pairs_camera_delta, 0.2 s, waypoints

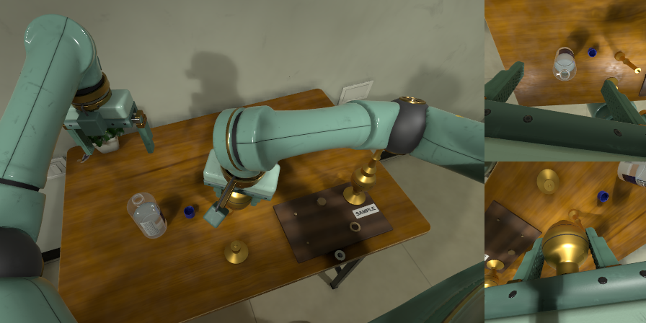R -9 63 535, -8 43 90, -97 -24 3, 57. L -241 -29 556, 2 62 79, 100 -3 -1, 110. Camera 678, -2 -61 -79

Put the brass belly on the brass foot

R: position x=-7 y=+43 z=+21 rotation rx=+3.9 ry=-7.9 rz=-17.5 grip=-10 | L: position x=+0 y=+0 z=+0
